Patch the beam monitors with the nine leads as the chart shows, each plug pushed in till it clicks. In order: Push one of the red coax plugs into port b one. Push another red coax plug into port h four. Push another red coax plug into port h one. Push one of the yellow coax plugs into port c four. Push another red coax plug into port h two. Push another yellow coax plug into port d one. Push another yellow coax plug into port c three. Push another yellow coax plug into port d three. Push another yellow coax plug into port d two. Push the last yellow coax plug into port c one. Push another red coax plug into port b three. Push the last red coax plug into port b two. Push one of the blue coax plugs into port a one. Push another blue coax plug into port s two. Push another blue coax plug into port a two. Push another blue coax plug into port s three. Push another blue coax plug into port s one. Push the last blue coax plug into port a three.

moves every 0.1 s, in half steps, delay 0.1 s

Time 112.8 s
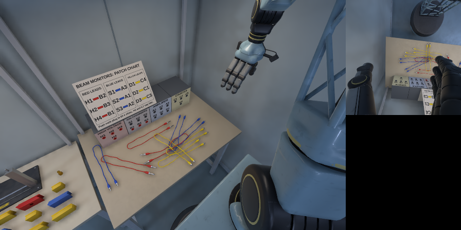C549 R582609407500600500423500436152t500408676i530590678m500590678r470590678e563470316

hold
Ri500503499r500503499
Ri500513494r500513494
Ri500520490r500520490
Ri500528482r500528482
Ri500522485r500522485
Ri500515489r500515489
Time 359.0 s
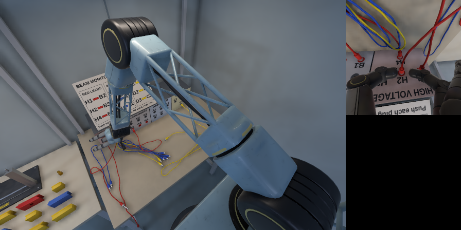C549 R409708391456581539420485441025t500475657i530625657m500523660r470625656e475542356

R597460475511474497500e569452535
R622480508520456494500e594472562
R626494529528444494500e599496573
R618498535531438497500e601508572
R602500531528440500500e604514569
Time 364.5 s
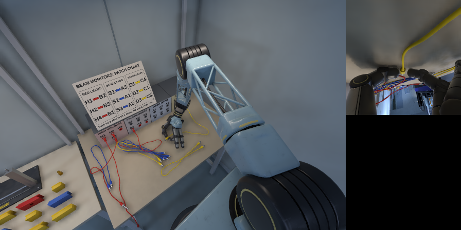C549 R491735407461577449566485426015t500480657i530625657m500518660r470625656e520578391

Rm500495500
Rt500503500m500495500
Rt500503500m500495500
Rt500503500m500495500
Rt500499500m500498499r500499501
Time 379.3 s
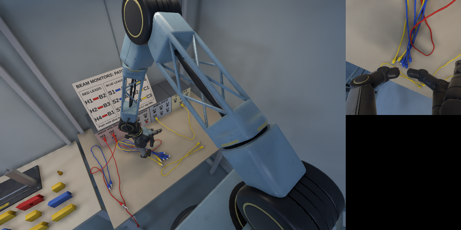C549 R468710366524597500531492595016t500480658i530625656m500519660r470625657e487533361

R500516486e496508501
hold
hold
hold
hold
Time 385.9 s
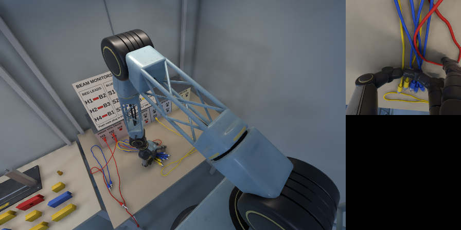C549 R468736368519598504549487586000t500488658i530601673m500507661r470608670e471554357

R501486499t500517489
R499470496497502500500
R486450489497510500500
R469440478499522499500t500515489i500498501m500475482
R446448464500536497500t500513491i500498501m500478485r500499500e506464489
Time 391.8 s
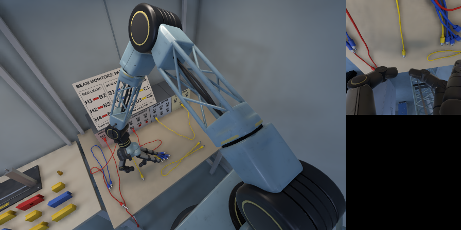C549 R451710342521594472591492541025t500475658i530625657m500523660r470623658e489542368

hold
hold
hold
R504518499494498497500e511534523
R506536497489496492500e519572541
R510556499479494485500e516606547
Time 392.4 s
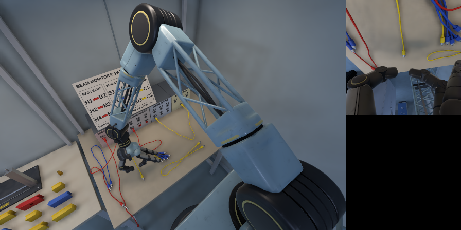C549 R451712341523593470590491542025t500475658i530625657m500523660r470623658e491549371

R510566501473494479500
R510574499472494478500
R508576497476494479500
R508574497482494485500
R508558497
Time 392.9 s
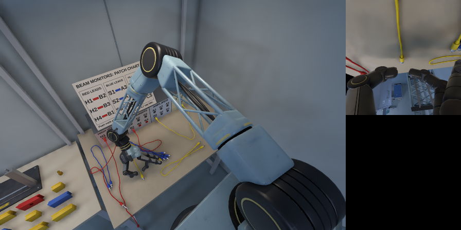C549 R454730341541578452586485550025t500475658i530625657m500523660r470623658e490580377

R506538497497500497500
R503518500
hold
Ri500502498
hold
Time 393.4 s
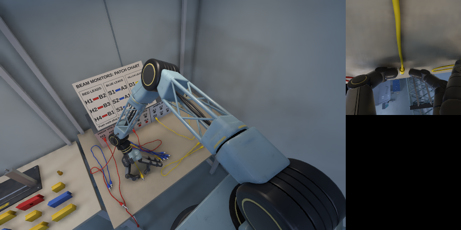C549 R454735340542576451585485550024t500476657i530625656m500523660r470623658e490586377

Ri500499500
hold
Rt500499502i500498502
Ri500497503
Re521516515
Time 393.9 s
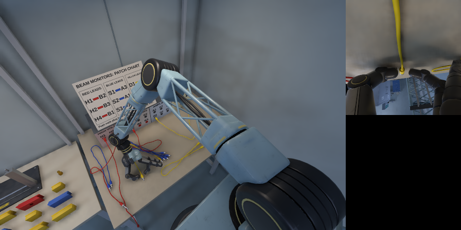C549 R454735340542577451585485550024t500476657i530623658m500523660r470623658e489585377

Ri500502498r500501499
Rt500503501i500502498m500496500
Rt500504500m500495500
Rr500502498
Rt500503500m500495500
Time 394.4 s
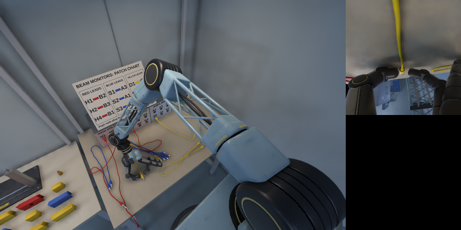C549 R454735340542577451585485550017t500479657i530624658m500519660r470622659e492587378

Rt500502501m500495500
Rt500502501m500495500
Rt500503501m500495500
Rt500503501m500495500
Rt500504500m500495500
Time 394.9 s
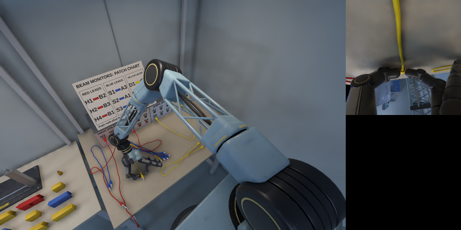C549 R454735341542577451585484550008t500482658i530624658m500513660r470622659e492587378

Rt500502499i500500499m500494497r500502498
Rt500508495i500497502m500485490r500499501
Rt500514491i500494505m500477483r500495504
Rt500515490i500491507m500476482r500492506
Rt500516490i500490508m500474482r500491507
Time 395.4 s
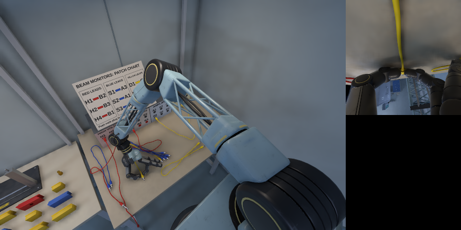C549 R454735341543577452585484550006t500483657i530615665m500512660r470617664e491587378

Ri500495504r500492506
Ri500496503r500492505
Ri500495503
Ri500508493r500508494
Ri500513488r500514490
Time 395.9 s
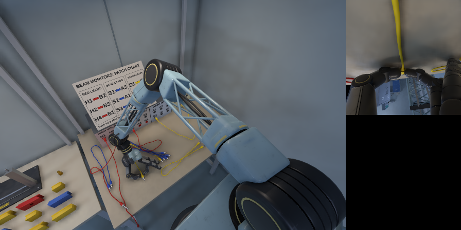C549 R455735341543577452585484550006t500483658i530613666m500512660r470607670e492587378

Ri500512490r500514489
Ri500501500r500510491
Ri500495505r500507493
Ri500495505
Ri500495505
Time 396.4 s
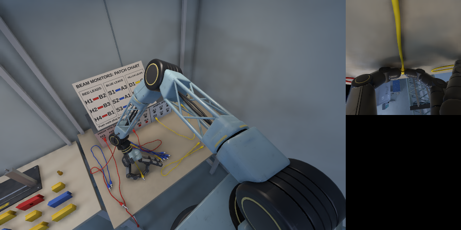C549 R455735341542576451585484550006t500483658i530622660m500512660r470625656e492587378

Ri500501499r500501500
Rr500500501
Ri500501499r500500501
hold
hold
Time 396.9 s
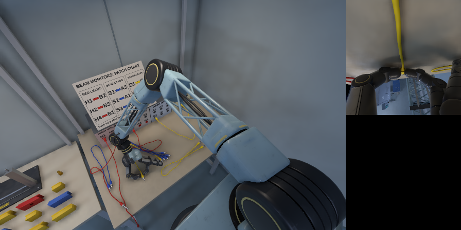C549 R455735341542576451585485550006t500483658i530621661m500512660r470625656e492587379

Ri500498502r500502498
R500496497
R500470497e523492514
R499436499499496499500e531466517
R494396509494486500500e521438510
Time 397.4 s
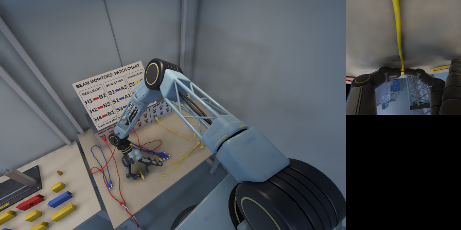C549 R454732340542576451585485550006t500483658i530619662m500512661r470625656e496585381

R487370516490474499500
R479358524486464494500
R476354533483456492500
R476356538480450489500e464444470
R479360541479444487500e457446463
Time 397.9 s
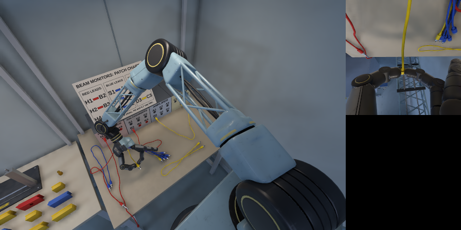C549 R451695347559570459565490576006t500483658i530619662m500512661r470626656e494566378

R485362541482440485500e447442454
R495364545483438483500e450438451
R505362552486436480500e462434454
R517364556487434479500e477432461
R530368558490432479500e493422465
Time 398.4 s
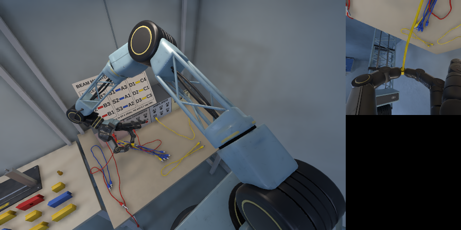C549 R451660360582557489516497599006t500483658i530619662m500512661r470626656e486549367

R543372554493432479500
R555376549497436483500
R564382546499440487500
R571390539500446492500
R572400532501450496500
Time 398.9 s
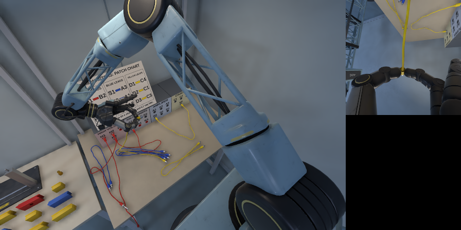C549 R463632373583548528467501595006t500483658i530619662m500512661r470626656e496522360

R572404526501458499500
R572406524501464499500
R572406524501470499500
R572404524500478497500e597404444
R574400525499486499500
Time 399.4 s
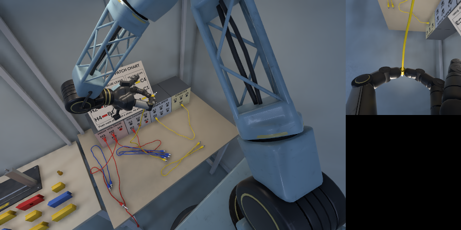C549 R483606380569547556437501577006t500483658i530619662m500512661r470626656e519494348

R568396525500494500500
R560390522
R550386515
R540386508
R533390504e550448404
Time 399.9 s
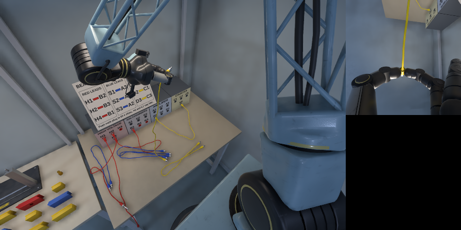C549 R497578385567547558434501575006t500483658i530619662m500512661r470626656e540474325

R521398501
R511408503
R506418503
R503428503
R501440501
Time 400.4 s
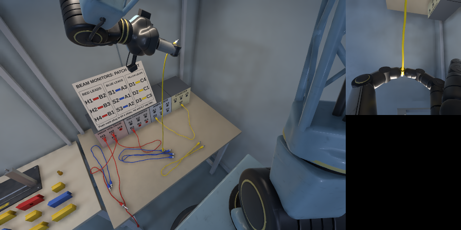C549 R501557386567547558435501576006t500483658i530619662m500512660r470626656e546466305

R500452500
R500462500
R501474501
hold
hold
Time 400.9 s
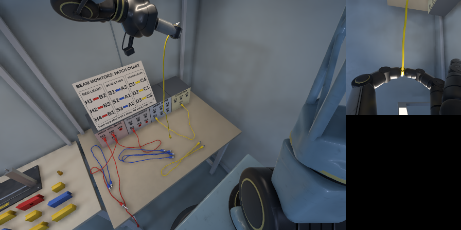C549 R501547386567547558435501576006t500483658i530619662m500512660r470626656e547465299

R500500500
hold
hold
hold
hold
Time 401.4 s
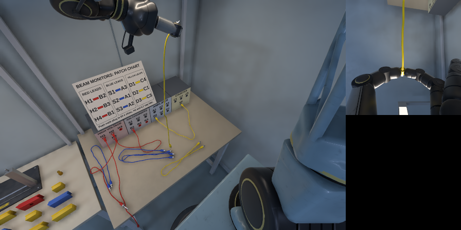C549 R501547386567546558435501576006t500483658i530619662m500512660r470626656e547465298

hold
hold
hold
hold
hold
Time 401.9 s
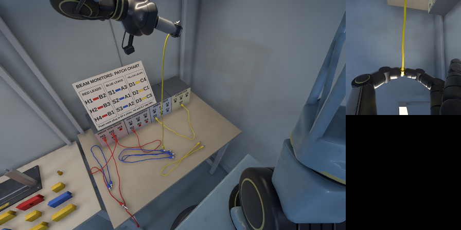C549 R501547386567546558435501576006t500483658i530619662m500512660r470626656e547465299

hold
hold
hold
hold
hold
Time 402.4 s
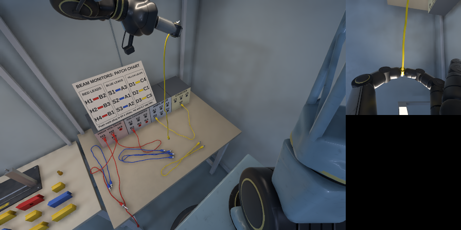C549 R501547386567546558435501576006t500483658i530619662m500512660r470626656e547465299

hold
hold
hold
hold
R520510511
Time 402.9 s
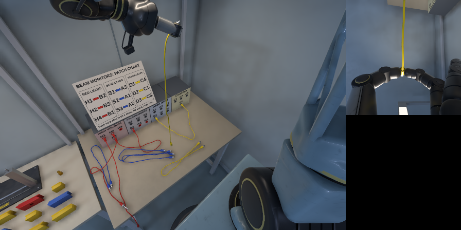C549 R501547386567546558435501576006t500483658i530619662m500512660r470626656e547465299

R543522525499498501500
R571538542499496504500
R585548550497492506500
R577550542497490506500
R557548531497488506500
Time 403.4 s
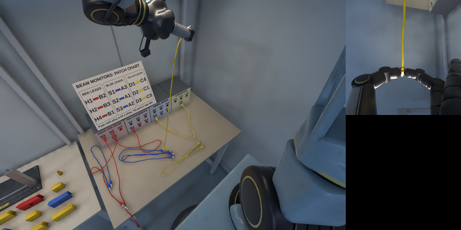C549 R517557396564549559432500573006t500482658i530619662m500512660r470626656e550463293

R541546524500488506500
R535548521500488506500
R531546517499490504500
R523542511499490504500
R514538508499490504500
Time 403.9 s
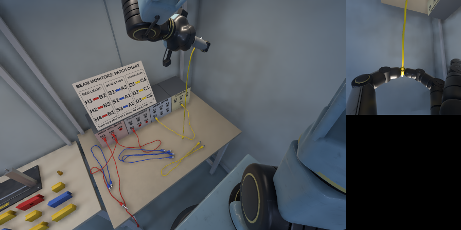C549 R525567400557551564426498567006t500482658i530619662m500512660r470626656e551463291

R513536507497490503500e509500508
R514538508497492503500
R517540511497492506500
R516540513499490504500
R514536511499490504500
